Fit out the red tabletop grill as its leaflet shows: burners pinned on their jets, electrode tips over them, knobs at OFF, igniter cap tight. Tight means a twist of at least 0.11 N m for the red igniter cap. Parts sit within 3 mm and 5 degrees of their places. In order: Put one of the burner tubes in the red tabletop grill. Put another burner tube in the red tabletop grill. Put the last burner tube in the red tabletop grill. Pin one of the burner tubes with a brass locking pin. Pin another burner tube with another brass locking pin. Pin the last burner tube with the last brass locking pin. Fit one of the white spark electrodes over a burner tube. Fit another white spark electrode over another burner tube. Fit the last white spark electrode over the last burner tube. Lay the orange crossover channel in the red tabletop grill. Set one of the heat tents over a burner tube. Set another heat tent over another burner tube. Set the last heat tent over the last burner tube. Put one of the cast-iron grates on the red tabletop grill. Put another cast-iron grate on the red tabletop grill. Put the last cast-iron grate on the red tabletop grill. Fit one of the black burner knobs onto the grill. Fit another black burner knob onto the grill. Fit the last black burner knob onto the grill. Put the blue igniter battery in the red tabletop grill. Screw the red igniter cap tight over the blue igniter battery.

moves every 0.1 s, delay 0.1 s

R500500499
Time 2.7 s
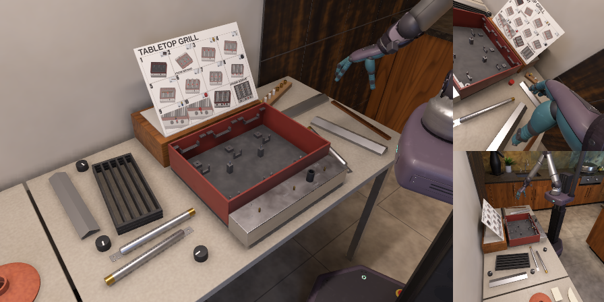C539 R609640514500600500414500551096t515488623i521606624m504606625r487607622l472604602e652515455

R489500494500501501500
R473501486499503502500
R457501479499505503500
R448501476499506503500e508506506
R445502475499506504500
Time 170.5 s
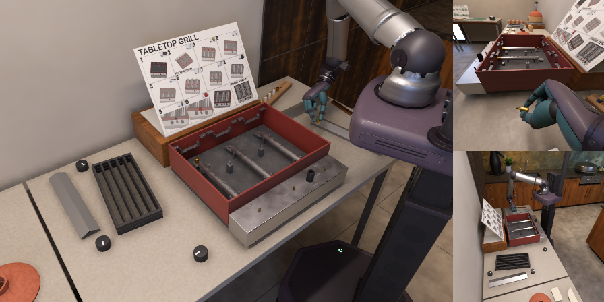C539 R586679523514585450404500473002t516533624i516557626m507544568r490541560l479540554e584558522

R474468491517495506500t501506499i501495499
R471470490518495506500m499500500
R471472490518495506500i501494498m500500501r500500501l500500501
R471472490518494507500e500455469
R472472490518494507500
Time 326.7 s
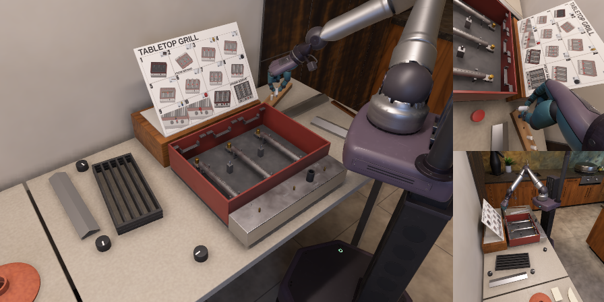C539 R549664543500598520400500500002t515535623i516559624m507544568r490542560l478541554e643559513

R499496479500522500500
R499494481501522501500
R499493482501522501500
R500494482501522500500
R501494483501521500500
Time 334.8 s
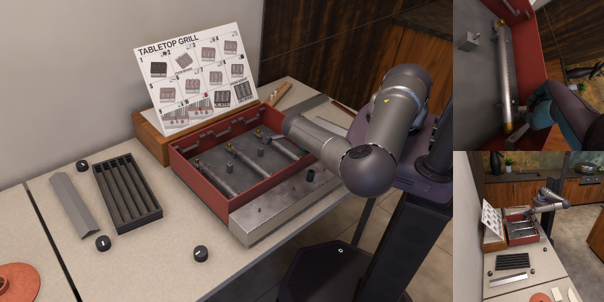C539 R573688479545589499513495599002t515535623i516559624m507544568r490542560l478541554e567610371

hold
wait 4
R501500501
R501501501
R501502501
hold
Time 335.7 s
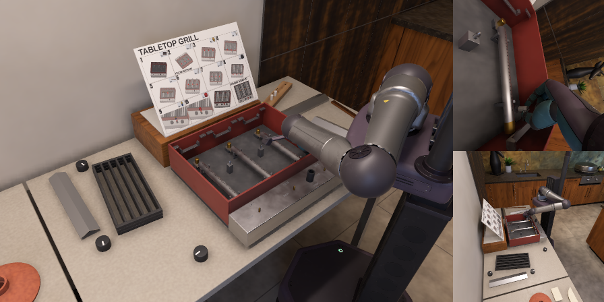C539 R573689479545589499513495599002t515535623i516559624m507544568r490542560l478541554e567611371

R501502501
hold
hold
R501501500
hold
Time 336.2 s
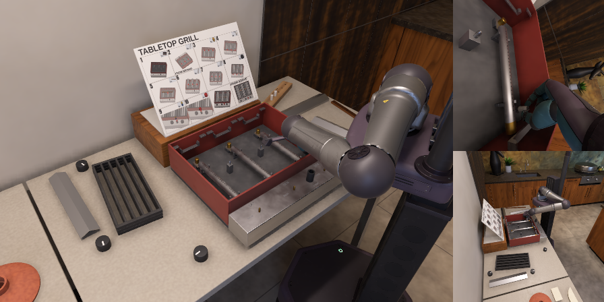C539 R573690479545589499513495599002t515535623i516559624m507544568r490542560l478541554e567611372

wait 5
R501500501
R501501501
hold
R500502501
R500502501
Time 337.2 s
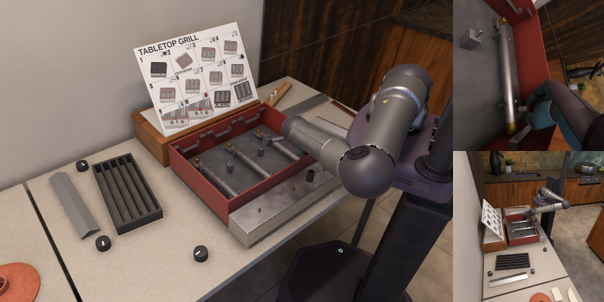C539 R573690479545589499513495599002t515535623i516559624m507544568r490542560l478541554e567611372

hold
R501502500
Rt500504499i500498500
Rt501504499
hold
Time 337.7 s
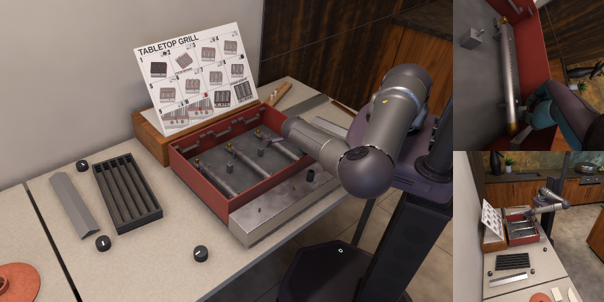C539 R573691479545589499513495599001t515535623i516559625m507544568r490542560l478541554e567612372

hold
R501501500
hold
hold
Rt501507498i501492497
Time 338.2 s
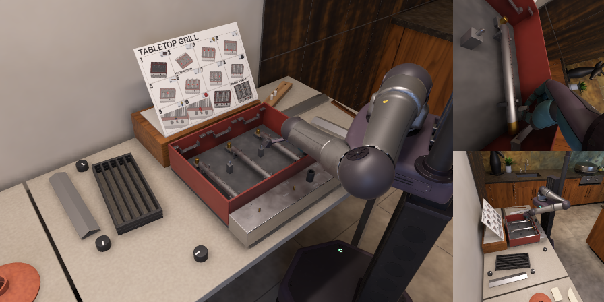C539 R573691479545589499513495599001t515536623i516559625m507544568r490542560l478541554e567612372

Rt502514496i502486495m500500499r500500499
Rt502517494i503483493m500500497r500501498l501501498
Rt502517494
Rt502517494m500500497r500501498l500501498
Rm500501498r500501498
Rl500500499
